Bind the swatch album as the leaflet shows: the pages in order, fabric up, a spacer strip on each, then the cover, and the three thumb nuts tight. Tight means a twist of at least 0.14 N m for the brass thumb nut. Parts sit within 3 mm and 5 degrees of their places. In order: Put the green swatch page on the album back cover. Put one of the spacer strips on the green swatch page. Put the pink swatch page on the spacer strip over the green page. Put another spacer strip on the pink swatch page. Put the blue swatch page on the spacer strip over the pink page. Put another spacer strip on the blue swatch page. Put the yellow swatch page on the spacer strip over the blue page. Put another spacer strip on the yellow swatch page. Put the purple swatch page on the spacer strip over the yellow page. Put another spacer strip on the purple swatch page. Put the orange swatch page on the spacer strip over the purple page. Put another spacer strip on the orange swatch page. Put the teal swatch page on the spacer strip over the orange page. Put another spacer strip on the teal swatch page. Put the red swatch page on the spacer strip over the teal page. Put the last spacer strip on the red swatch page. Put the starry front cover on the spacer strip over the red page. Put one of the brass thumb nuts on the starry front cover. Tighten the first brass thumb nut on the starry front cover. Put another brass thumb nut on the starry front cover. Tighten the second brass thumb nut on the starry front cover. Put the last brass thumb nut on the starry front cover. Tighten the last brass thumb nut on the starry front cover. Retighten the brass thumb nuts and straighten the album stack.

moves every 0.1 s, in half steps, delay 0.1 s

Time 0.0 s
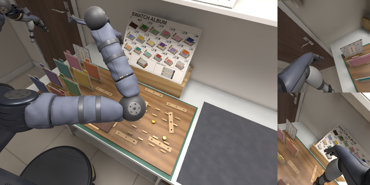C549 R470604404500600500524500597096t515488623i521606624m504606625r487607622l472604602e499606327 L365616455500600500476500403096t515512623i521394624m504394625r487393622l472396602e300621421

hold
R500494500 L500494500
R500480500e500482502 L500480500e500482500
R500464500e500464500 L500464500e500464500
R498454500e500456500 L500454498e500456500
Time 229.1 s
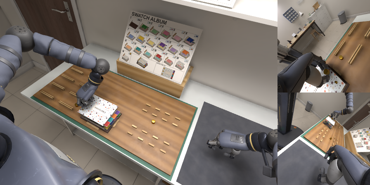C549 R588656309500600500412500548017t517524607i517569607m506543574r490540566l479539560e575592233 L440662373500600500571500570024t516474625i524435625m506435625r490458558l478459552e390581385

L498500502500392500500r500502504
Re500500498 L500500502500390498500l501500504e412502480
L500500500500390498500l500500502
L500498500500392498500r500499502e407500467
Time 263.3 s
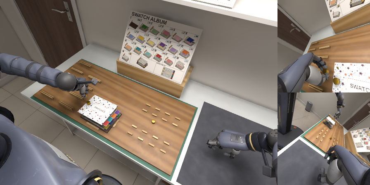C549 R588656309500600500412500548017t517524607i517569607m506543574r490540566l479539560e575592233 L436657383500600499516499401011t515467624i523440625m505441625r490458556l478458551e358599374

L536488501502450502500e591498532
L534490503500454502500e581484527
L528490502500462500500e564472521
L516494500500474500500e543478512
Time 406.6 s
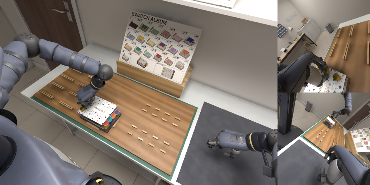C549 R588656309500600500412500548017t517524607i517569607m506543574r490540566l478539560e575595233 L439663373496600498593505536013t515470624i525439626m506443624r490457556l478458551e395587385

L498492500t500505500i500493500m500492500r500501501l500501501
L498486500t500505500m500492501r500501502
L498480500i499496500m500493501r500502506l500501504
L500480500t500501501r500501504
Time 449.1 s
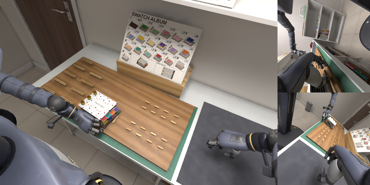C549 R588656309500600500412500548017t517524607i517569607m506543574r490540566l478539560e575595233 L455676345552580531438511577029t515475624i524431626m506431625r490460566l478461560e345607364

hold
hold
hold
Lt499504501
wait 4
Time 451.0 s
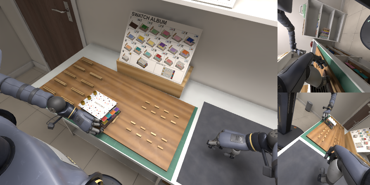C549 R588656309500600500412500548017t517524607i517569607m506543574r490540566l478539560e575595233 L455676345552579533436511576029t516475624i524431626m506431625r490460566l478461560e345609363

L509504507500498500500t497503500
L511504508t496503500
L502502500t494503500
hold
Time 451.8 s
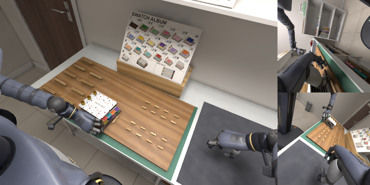C549 R588656309500600500412500548017t517524607i517569607m506543574r490540566l478539560e575595233 L456676345551579533434511575029t515475625i524431626m506431625r490460566l478461560e344610362

hold
hold
hold
hold
Lt496504500
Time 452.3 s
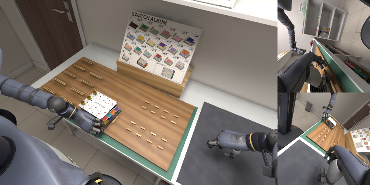C549 R588656309500600500412500548017t517524607i517569607m506543574r490540566l478539560e575595233 L456676345551579533434511575029t515475624i524431626m506431625r490460566l478461560e344610362

hold
hold
hold
Lt496505500
hold
hold
hold
Lt497504501
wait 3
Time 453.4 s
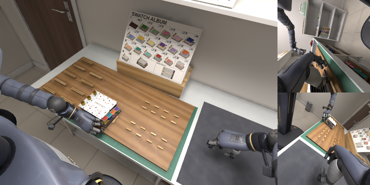C549 R588656309500600500412500548017t517524607i517569607m506543574r490540566l478539560e575595233 L456676345551579533434511575029t514475625i524431626m506431625r490460566l478461560e344610362

hold
Lt498504500
hold
hold
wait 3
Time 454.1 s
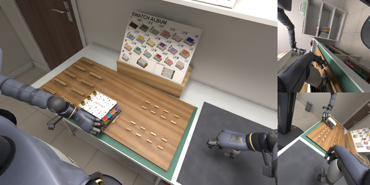C549 R588656309500600500412500548017t517524607i517569607m506543574r490540566l478539560e575595233 L456676346551579533434511575030t514476624i524431626m506431625r490460566l478461560e344610362

hold
hold
hold
Lt499503500
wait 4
Lt499502501
hold
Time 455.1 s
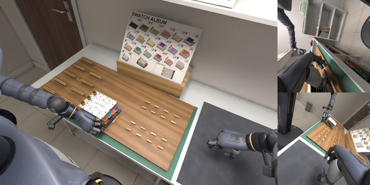C549 R588656309500600500412500548017t517524607i517569607m506543574r490540566l478539560e575595233 L456676346551579533434511575030t515476624i524431626m506431625r490460566l478461560e344610362

Lt499501501
hold
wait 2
Lt499501500
hold
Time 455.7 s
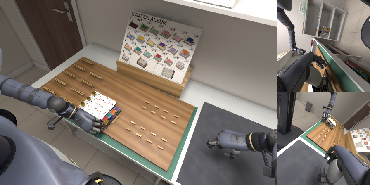C549 R588656309500600500412500548017t517524607i517569607m506543574r490540566l478539560e575595233 L456676346551579533434511575031t514477625i524431626m506431625r490460566l479461560e344610362

Lt501499499
L500502500
L502502500
L504500503t500499500
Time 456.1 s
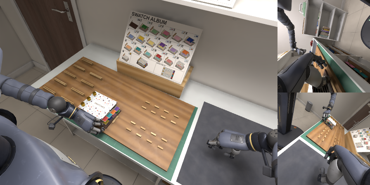C549 R588656309500600500412500548017t517524607i517569607m506543574r490540566l478539560e575595233 L456676346551579533435511575030t515476624i524431626m506431625r490460566l479461560e345610362

hold
L502500502
L502500502
L502500502
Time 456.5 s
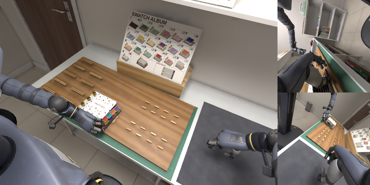C549 R588656309500600500412500548017t517524607i517569607m506543574r490540566l478539560e575595233 L457676346551579533434511575029t515475624i524431626m506431625r490460566l479461560e345610363

L502500502
L502500502t500501500
L502500502
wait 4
Lt498502500
hold
hold
Lt498502501
hold
hold
hold
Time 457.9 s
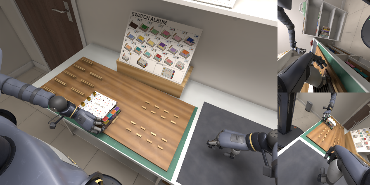C549 R588656309500600500412500548017t517524607i517569607m506543574r490540566l478539560e575595233 L457676347551579533434511575029t515475625i524431626m506431625r490460566l478461560e345610363

hold
Lt498503500
hold
hold
hold
hold
hold
hold
hold
Lt498504500
hold
hold
hold
Lt499503501
hold
hold
hold
hold
hold
hold
Lt500503500
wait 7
L498500498t500500501i500502500m500501501
L497496494t501496499i499504499m500502499
L494490487500498500500t501488497i499507498m500505498r500500497l501500497
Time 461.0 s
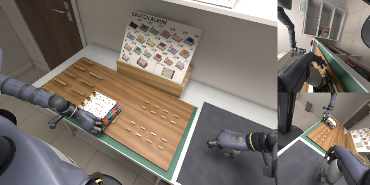C549 R588656309500600500412500548017t517524607i517569607m506543574r490540566l478539560e575595233 L457676347551579533434511575030t515476624i524431626m506431625r490460566l478461560e345610363

L490480485496496499500t500499500i500500499m500501500r499500500l500500499
L485460490486488498500i500498501m500499501r500500501l500500501
L480440501478480499500
L472436514468474500500l500500501
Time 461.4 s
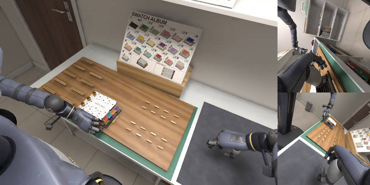C549 R588656309500600500412500548017t517524607i517569607m506543574r490540566l478539560e575595233 L455671344550580532431514571023t515472624i523434625m506434625r490460566l479461559e342609360

L470438528462470499500
L472444543462468497500
L475452551464464497500
L480464558468460500500
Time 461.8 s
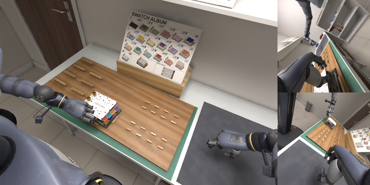C549 R588656309500600500412500548017t517524607i517569607m506543574r490540566l478539560e575595233 L448658349545587520418531549026t515474624i523433626m506433625r490460566l479461560e333597355

L484476556473458504500
L489486553481458510500
L492492547487460510500
L494496546487460510500
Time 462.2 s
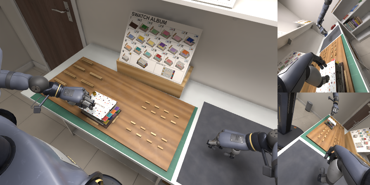C549 R588656309500600500412500548017t517524607i517569607m506543574r490540566l478539560e575595233 L444653361537592515408535515026t515474625i523433626m506433625r490460566l479461560e329592351

L494502546486456514500
L492508547486454516500
L492510547486452514500
L492514543486452514500
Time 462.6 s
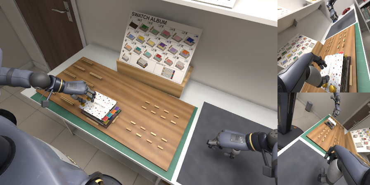C549 R588656309500600500412500548017t517524607i517569607m506543574r490540566l478539560e575595233 L442653371523596515405526482026t515474625i523433626m506433625r490460566l479461560e331593352

L493514537486454514500
L494512531486458514500
L493510523486462512500
L494508513489470507500
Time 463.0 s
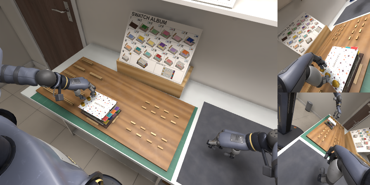C549 R588656309500600500412500548017t517524607i517569607m506543574r490540566l478539560e575595233 L440656379508599510415512449026t515474625i523433626m506433625r490460566l479461560e335597357

L497506506492482503500
L500508502496490503500
L502512500
L502518500500500500500
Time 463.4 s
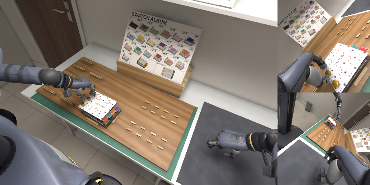C549 R588656309500600500412500548017t517524607i517569607m506543574r490540566l478539560e575595233 L439658381504600504424505435026t515474625i523433626m506433625r490460566l479461560e338599360

L500518500
L500516500
L500512500
L498508500
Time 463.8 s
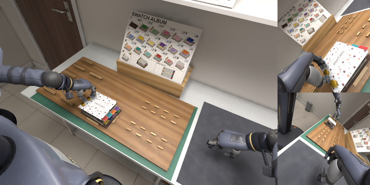C549 R588656309500600500412500548017t517524607i517569607m506543574r490540566l478539560e575595233 L439662381504600504424505435026t515474625i523433626m506433625r490460566l479461560e339601360

hold
L500502500
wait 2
L498502500t500495500i500505500m500503501
L498502500498500500500t500494500i500506500m500504501
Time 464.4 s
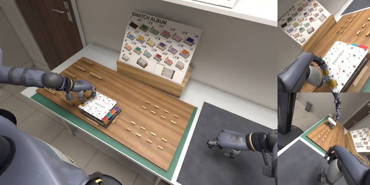C549 R588656309500600500412500548017t517524607i517569607m506543574r490540566l478539560e575595233 L439663381504600504424505435026t515474625i523433626m506433625r490460566l479461560e339601360

Lt500494500i500506500m500505500
Lt500495500i500507500m500506500
Lt500500499i500506500m500506500
Lt500498499i500502499m500501499
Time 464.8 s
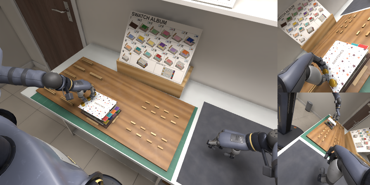C549 R588656309500600500412500548017t517524607i517569607m506543574r490540566l478539560e575595233 L439663381504600503424505435015t515469625i523440626m506438626r490460566l479461560e339601360

L500502500t501486496i499506497m499505497r500500498l500500499
Lt503474491i498511495m499510494r500500497l501500497
Lt504468486i497515494m499514493
Lt504470487r500500497l501499497
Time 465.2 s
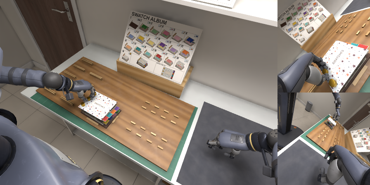C549 R588656309500600500412500548017t517524607i517569607m506543574r490540566l478539560e575595233 L439663381504600503424505435011t515467624i524442625m506440625r490459565l479461559e339601360

L500498502500502500500m500514493r500500497l501500497
L500498502500518500500
L500498502500534500500r500500497l500500498
L500498502500540500500
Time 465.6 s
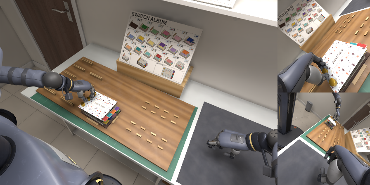C549 R588656309500600500412500548017t517524607i517569607m506543574r490540566l478539560e575595233 L439663381504600503421505439010t516466624i523442625m507440625r491460561l480461555e338601359

L500498502500542500500t502471487r499500497l500500498
L500498502500542500500
L500498502500542498500r500499498l500499498
L499498504500542498500
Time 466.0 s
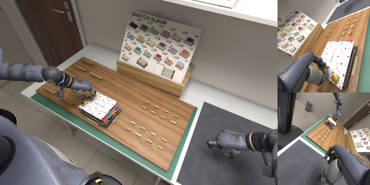C549 R588656309500600500412500548017t517524607i517569607m506543574r490540566l478539560e575595233 L438663381504600501406504466010t516466624i523442625m507440625r490460558l479461553e337598359

L499498504500538500500
L502498502500524500500r499499499l500499499
L502498502
hold
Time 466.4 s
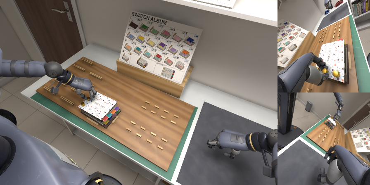C549 R588656309500600500412500548017t517524607i517569607m506543574r490540566l478539560e575595233 L438663381505600500400505492010t516466624i523442625m507440625r490459557l478459551e338598360

Lt501471487m499514494r500498499l500499500
L502498502500502500500
L500500502500516500500
L502498502500530500500
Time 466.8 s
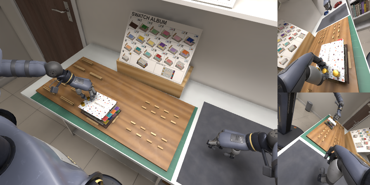C549 R588656309500600500412500548017t517524607i517569607m506543574r490540566l478539560e575595233 L438663381505600500400505493010t516466624i523442625m507440625r490457556l478458551e338598360

L502498502500536500500
L502498502500536500500
L502498502500538500500
L502498502500536500500
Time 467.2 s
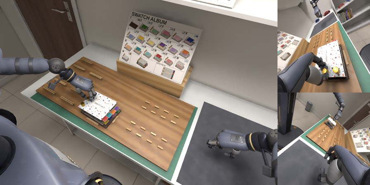C549 R588656309500600500412500548017t517524607i517569607m506543574r490540566l478539560e575595233 L438663382505600499402505517010t516466624i523442625m507440625r490457556l478458551e340599362

L502498502500522500500
hold
hold
L502498500500516500500
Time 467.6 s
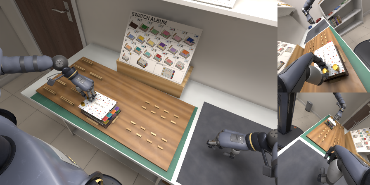C549 R588656309500600500412500548017t517524607i517569607m506543574r490540566l478539560e575595233 L438663382505600498406506533010t517466624i524442625m507440625r490457556l478458551e343601364

L502498500500532500500
L502498500500538502500
L502498500500534502500
L502498500500522500500
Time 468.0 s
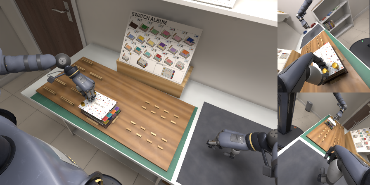C549 R588656309500600500412500548017t517524607i517569607m506543574r490540566l478539560e575595233 L438663382505600497413505550010t517466624i523442625m507440625r490457556l478458551e346602366

Lt499471487m498513494
hold
hold
L502498500502512502500e513496510
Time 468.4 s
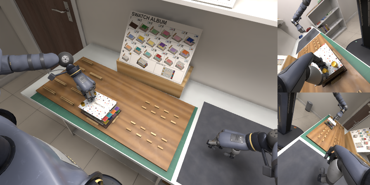C549 R588656309500600500412500548017t517524607i517569607m506543574r490540566l478539560e575595233 L438663382505600497419506558009t517466624i523442625m505441625r490457556l478458551e348603368

L502498500502524502500
L504498501500528500500
L504498501500526500500
L502498500500516502500t498471487
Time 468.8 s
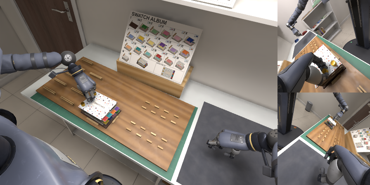C549 R588656309500600500412500548017t517524607i517569607m506543574r490540566l478539560e575595233 L438663382504600496429506570009t517466624i523442625m505441625r490457556l478458551e353604370

hold
hold
L502498498500512500500t497471487
L502498500500524500500
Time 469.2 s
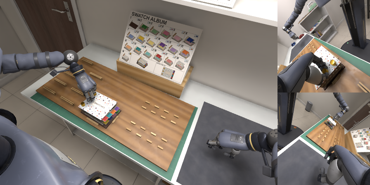C549 R588656309500600500412500548017t517524607i517569607m506543574r490540566l478539560e575595233 L438663382503600496432505573009t517466624i523442625m505441625r490457556l478458551e353604371

L504498501502530502500
L504498499502528502500t496472487
L502498498500518500500
hold
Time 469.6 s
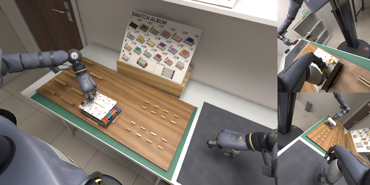C549 R588656309500600500412500548017t517524607i517569607m506543574r490540566l478539560e575595233 L439663382503600496447505584009t518466624i523442625m505442625r490457556l478458551e358605373

hold
L502498498502486502500t497479492i498512496m500508496
L502498500500472502500t498492498i500504499m500503499
L500498500500478500500t500501500i500499500m500499500
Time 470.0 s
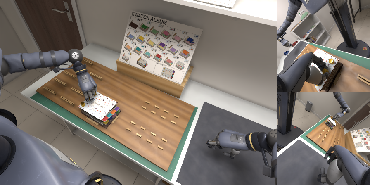C549 R588656309500600500412500548017t517524607i517569607m506543574r490540566l478539560e575595233 L439663382503600496445505584009t517466624i523442626m505442625r490457556l478458551e357605373

L502496500t500502500i500498500m500498500
L502494500t500503500i499497500m500497500
L502492500t500503500i499496500m500496500
L498486500t499505499i500494499m501495500r500502503l501502503
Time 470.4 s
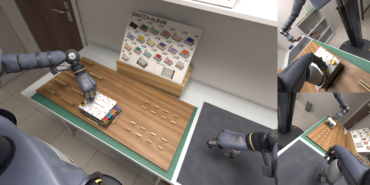C549 R588656309500600500412500548017t517524607i517569607m506543574r490540566l478539560e575595233 L439663382504600496438505578016t518469625i523438626m505439625r490457556l478458551e355605372

L496482499t498504499m501496500r500501503l500501503
L498480500t498502500i501497500r500502506l500501504e498488502
L500484498m501499500r500501503l500501502e501484504
L500490498l501502504e500490502
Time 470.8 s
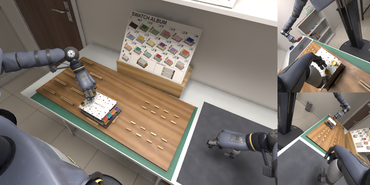C549 R588656309500600500412500548017t517524607i517569607m506543574r490540566l478539560e575595233 L439659382504600496438505578025t516474624i523433625m506434625r490458560l478459554e355603372

Li500501500r500500502
Ll501501504
Lr500500502l500500502
L500500500500498502500r500500502
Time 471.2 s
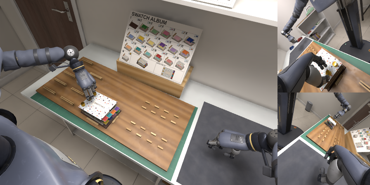C549 R588656309500600500412500548017t517524607i517569607m506543574r490540566l478539560e575595233 L439658382503600496438505578025t515474624i524433626m506434625r490459563l479461559e354602372

L500500500500480502500r500500502
L500498498500460500500
L500498498500434500500r500501501
L500500498500416500500
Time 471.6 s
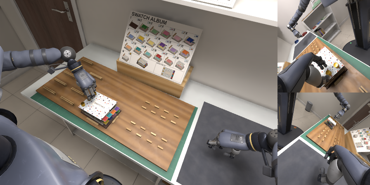C549 R588656309500600500412500548017t517524607i517569607m506543574r490540566l478539560e575595233 L439658382503600497423505563025t515474624i524433626m506434625r490459565l478461559e351601370

L498500498500414498500
L498502498500420498500
L500506500500424500500
L502508500500430500500
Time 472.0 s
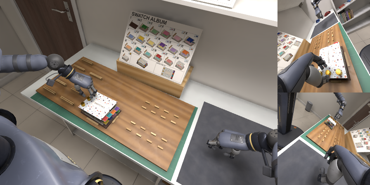C549 R588656309500600500412500548017t517524607i517569607m506543574r490540566l478539560e575595233 L439658382504600499400504506025t515474624i524433626m506434625r490460566l478461559e340597362

L502510498500434500500
L502512498500450498500
L500516500
L500516500500494500500
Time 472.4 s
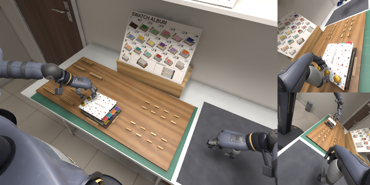C549 R588656309500600500412500548017t517524607i517569607m506543574r490540566l478539560e575595233 L439661381505600501406505466025t515474624i524433626m506434625r490460566l478461559e337597359

L500510500
L500504500
L500502500
hold
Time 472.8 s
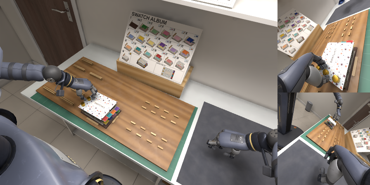C549 R588656309500600500412500548017t517524607i517569607m506543574r490540566l478539560e575595233 L439663381505600501407505465025t515474624i524433626m506434625r490460566l478461559e337598359

hold
Li500501500
L498500500502500500500t500495500i500506500m500504500
L496502499
Lt500495500i500506500m500504500
Lt499496500i500506500m500505500
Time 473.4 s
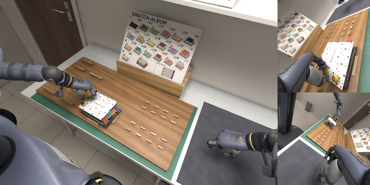C549 R588656309500600500412500548017t517524607i517569607m506543574r490540566l478539560e575595233 L439663381505600502407505465018t516470624i524438626m506437625r490460566l478461559e337598359

Lt499501500i500506500
Lt500495499i499504499m500502499
Lt502483494i498508496m499506496r500499498l501499498
Lt503472489i497512494m499511494r500500497
